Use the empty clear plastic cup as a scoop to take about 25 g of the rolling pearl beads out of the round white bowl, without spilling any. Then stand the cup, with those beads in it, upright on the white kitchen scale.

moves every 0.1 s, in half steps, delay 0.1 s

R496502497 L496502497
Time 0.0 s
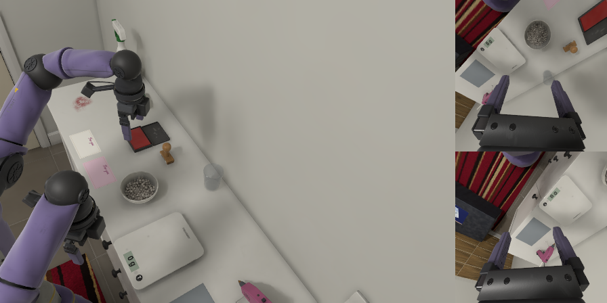C548 R448670331500600500520500598068e425645285 L458660407500600500520500598068e406632417

L496504502
L496510515504500498500
L499520538511502495500
L500532567517506494500
L500548589524508495500e491522518
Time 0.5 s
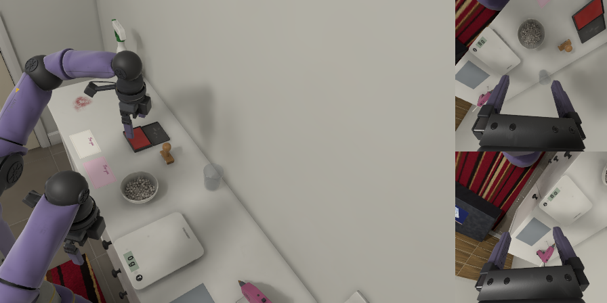C548 R448670331500600500520500598068e425645285 L459664415503600507522493597068e404635420

L496562605530514498500e488528521
L492572615537522502500e488540526
L491584616544530507500e491552527
L493594608547542515500e496562524
L502598590551554522500e501568520
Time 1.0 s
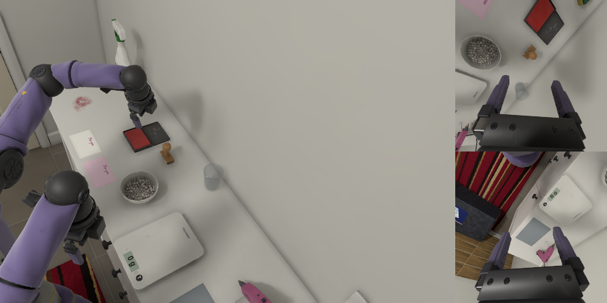C548 R448670331500600500520500598068e425646285 L459685446504592539546464581068e400649428

L515596566553566525500e507572514
L531592536554578532500e517576507
L552582501556586532500
L570570470557590530500e528580493
L583552439555590526500e530572485
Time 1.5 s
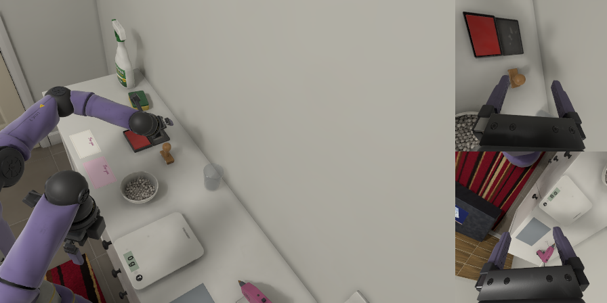C548 R448670331500600500520500598068e425646285 L471709453524567570592461506068e405669429

L592534410555590522500e539558479
L586520395554584515500e539544476
L575508389549576509500
L560500395543564506500
L543496412535550503500
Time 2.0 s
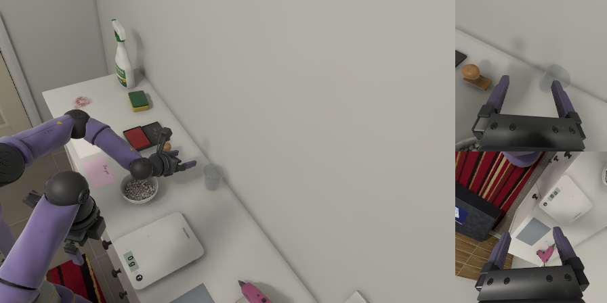C548 R448670331500600500520500598068e425646285 L495713424570538561567494426068e414681424

L526496436524534499500e518508487
L511498463513518498500
L502498486
hold
L499500498500502500500
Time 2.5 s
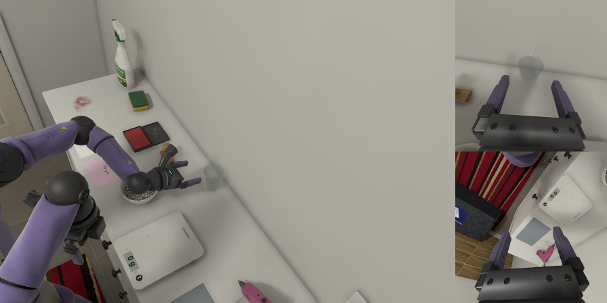C548 R448670331500600500520500598068e425645285 L497713418577533555558500419068e416682422

hold
L500508500
L511532508
L521552514
L525558519
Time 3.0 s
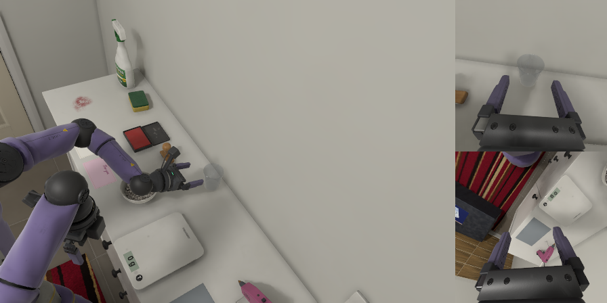C548 R448670331500600500520500598068e425645285 L501721420577533555558500418068e417686420

L528556520
L531550523
L534544523
L535534525501500497500
L534524523
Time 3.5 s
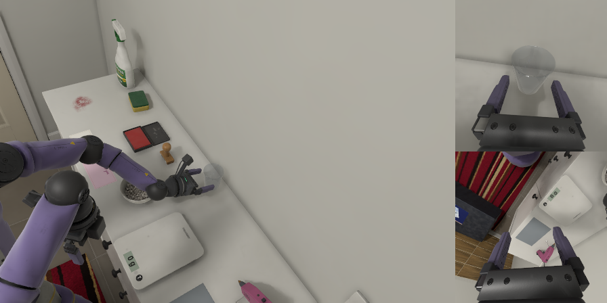C548 R448670331500600500520500598068e425645285 L512733427577532555558500418068e424693410

L530516521500500500500
L521508516
L508502507
L498500501
hold
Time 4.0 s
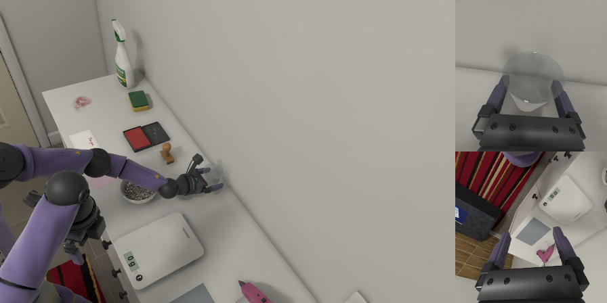C548 R448670331500600500520500598068e425645285 L516734430577532555558500418068e428695404

hold
L497500499500500500460
L497500499500500500460
L495498498500500500460
L495498498500500500490
L495490498500500500490
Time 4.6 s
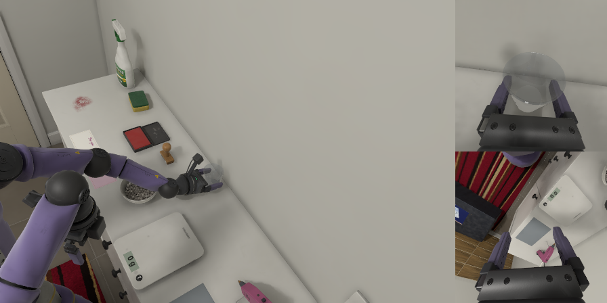C548 R448670331500600500520500598068e425645285 L516734430577533554558500418060e428695404

L488460495496496502490
L478438491491492504500
L468442489484486508500
L462456486479480512500
L457466481477478516500
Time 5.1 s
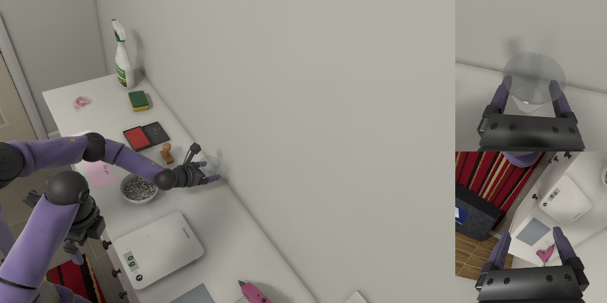C548 R448670331500600500520500598068e425645285 L509721428567546558568494427060e424687414

L451470477476478514500
L444474476476478514500
L439478476476478514500
L436482474477478516500
L432486471477478516500
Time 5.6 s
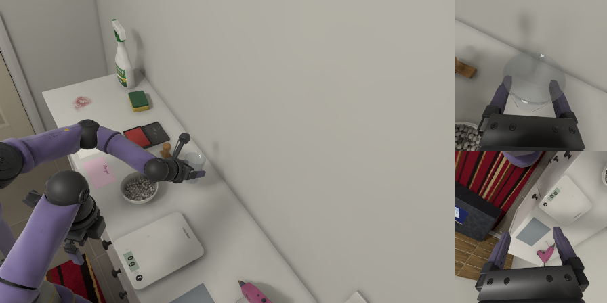C548 R448670331500600500520500598068e425645285 L493714421548567557582490444060e420681419

L429490470476478514500
L429492468476478514500
L426496467477478516500
L426500467475476517500
L426504467475476517500
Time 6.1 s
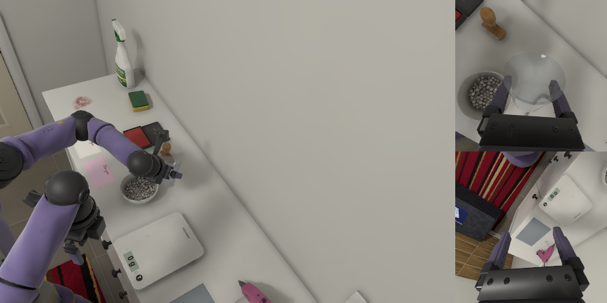C548 R448670331500600500520500598068e425646285 L474712412527584547593491464060e416678423

L427506465477478516500
L428508467476478514500
L429510468476478514500
L433514468475478517500
L444514472478480515500
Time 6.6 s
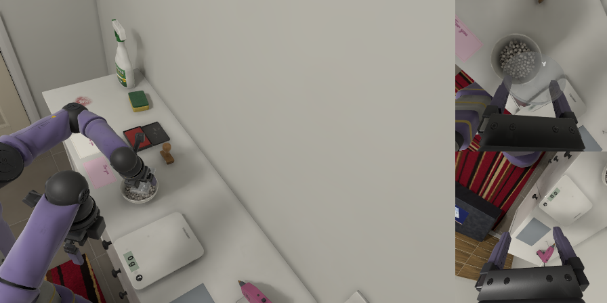C548 R448670331500600500520500598068e425646285 L457715405509594532598497483060e411674426

L467508483488488508500
hold
L496502497498498501500
hold
L497500499
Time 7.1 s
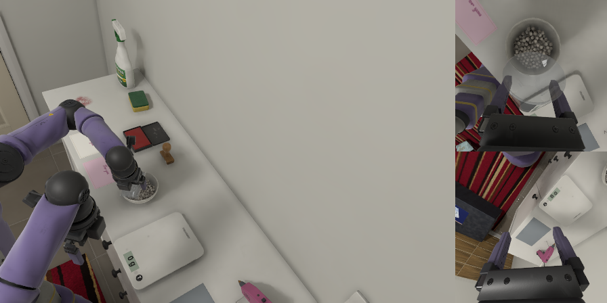C548 R448670331500600500520500598068e425646285 L453715403503596527599500488060e410673427

hold
hold
L495502498
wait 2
L497502495485500501500
L497502490468500503500
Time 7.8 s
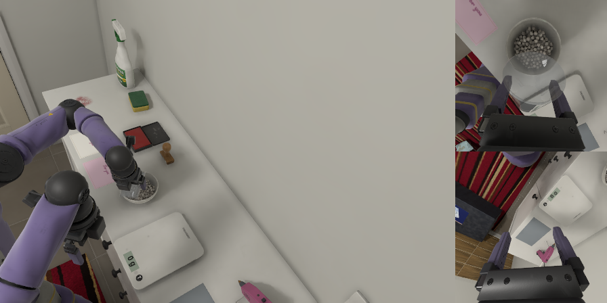C548 R448670331500600500520500598068e425646285 L453716402503597526599500488060e409672428

L498500492464500504500
L498500492464500504500
L496500491463500503500
L496500493463500503500
L496502493464500504500
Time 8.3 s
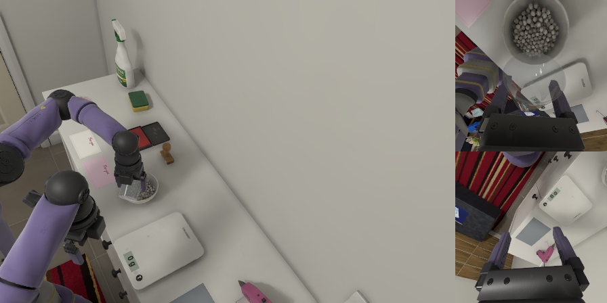C548 R448670331500600500520500598068e425646285 L453716400499599488599500488060e403665430

L496502493464500504500
L496502493463500503500
L495502494464500504500
L495502494464500504500
L496504491464500504500
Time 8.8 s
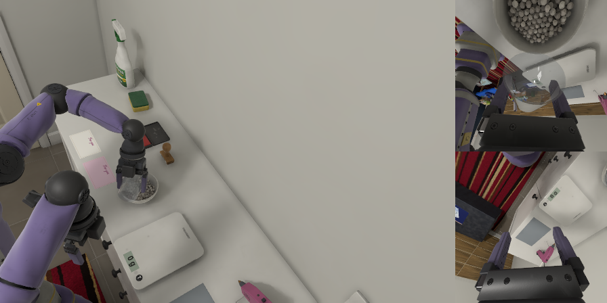C548 R448670331500600500520500598068e425646285 L453716399495590457599500488060e401663431

L496504493464500504500
L496506496464500504500
L496512500464500504500
L497516504464500504500
L498522505468500503500
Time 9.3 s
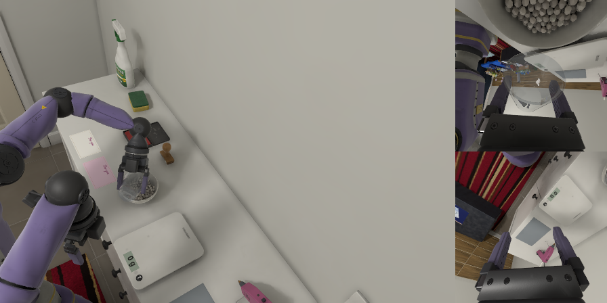C548 R448670331500600500520500598068e425646285 L453718398491569429599500488060e404669430

L497530508472500503500
L498532510483500502500
L498530510
L497524513
L498520514504500500500
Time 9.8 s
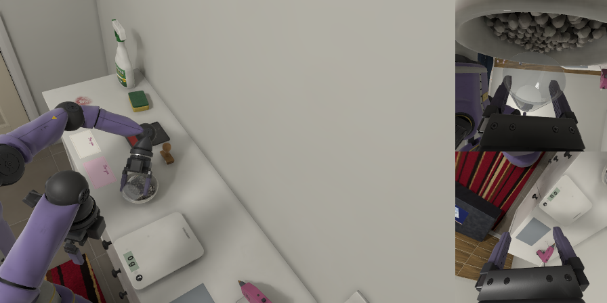C548 R448670331500600500520500598068e425646285 L453726402490556418599500488060e408677427

L499516516514500497500
L498514519525500497500
L499512521534500497500
L500510522536500496500
L500510522535500494500
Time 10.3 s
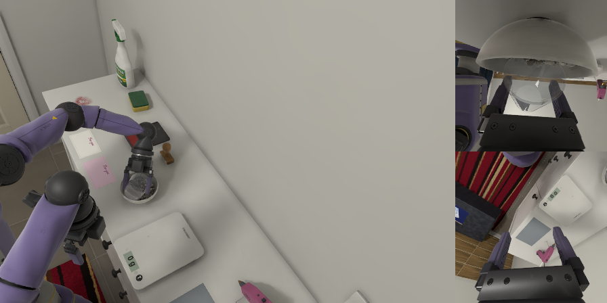C548 R448670331500600500520500598068e425646285 L454729408492574433599500488060e406674428

L499510521533500495500
L497510513534500497500
L497508504536500496500
L496508502533500495500
L497508504527500496500
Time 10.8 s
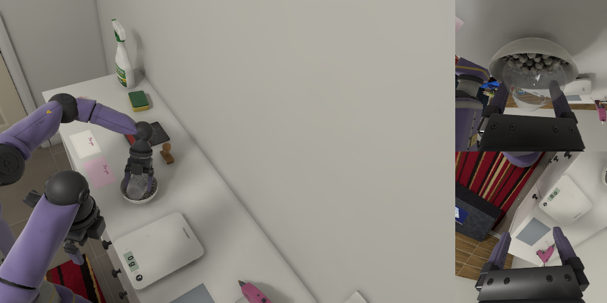C548 R448670331500600500520500598068e425646285 L454732411495591458599500488060e403669430

L497508504519500497500
L498508501513500498500
L497504499504500500500
L496498497496500502500
L496496497494500501500
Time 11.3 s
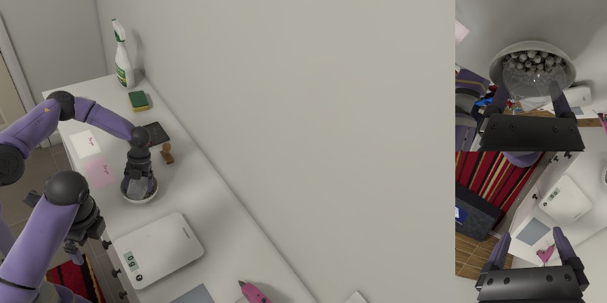C548 R448670331500600500520500598068e425646285 L455733412496595469599500488060e403668430

L496496496493500499500
L496496497492500502500
L496496497494500501500
L496498497504500498500
L497500499513500498500
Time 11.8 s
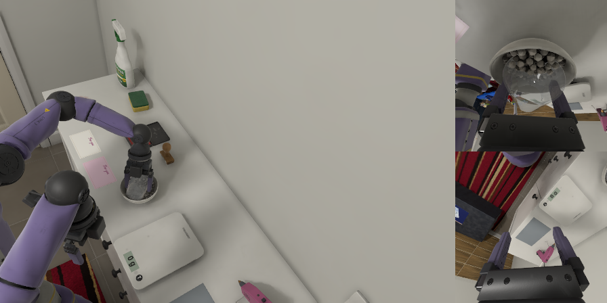C548 R448670331500600500520500598068e425646285 L454732411496594465599500488060e403668430

L497504499519500497500
L497506499521500497500
L496504502521500497500
L497504504519500497500
L498502501511500499500
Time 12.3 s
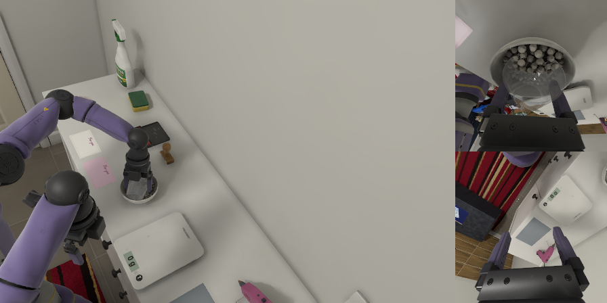C548 R448670331500600500520500598068e425646285 L454733412499598483599499488060e403667430

L496498497
hold
L496498497
L496496497498500501500
L496496497
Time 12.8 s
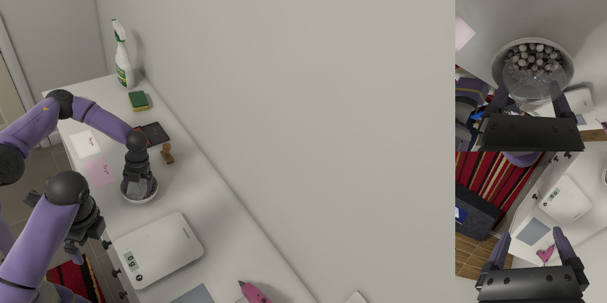C548 R448670331500600500520500598068e425646285 L454732412498599484599500488060e403667430

L496496497
L496494497497500499500
L496494497496500500500
L498494496
L498494496496500500500
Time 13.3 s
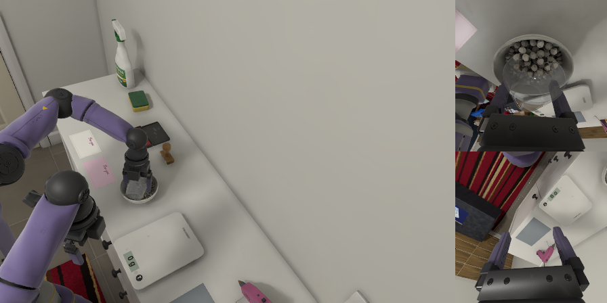C548 R448670331500600500520500598068e425646285 L454730411498598481599500488060e402666430

L497492495494500501500
L496490493496500500500
L496488491496500500500
L495486489498500501500
L494486487504500500500
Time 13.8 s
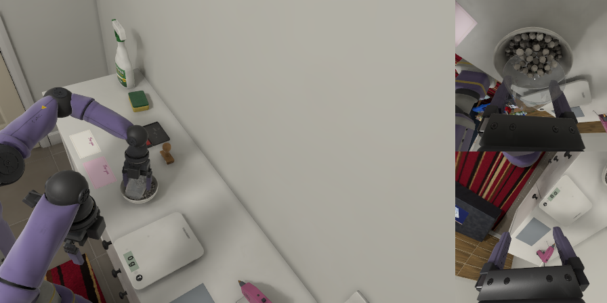C548 R448670331500600500520500598068e425646285 L454727409497597477599500488060e402665430

L495488485517500498500
L495490485530500497500
L496492488534500497500
L497492490536500496500
L497492490537500493500
